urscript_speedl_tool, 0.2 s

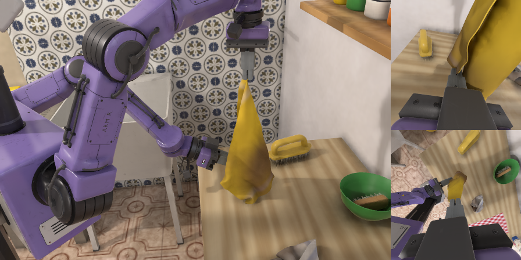R 108 297 761, 1 100 4, 96 0 -27, 2. L 81 585 783, 91 40 -5, -6 0 -100, 2. Camera 684, -4 51 86, 100 8 0

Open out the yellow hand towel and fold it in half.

speedl(in_tool([-0.014, 0.022, 0.005, 0.01, 0.00, -0.22]), a=5) # right
rq_move(241) # right
speedl(in_tool([0.071, -0.006, -0.032, -0.35, 0.19, 0.08]), a=5) # left
rq_move(255) # left
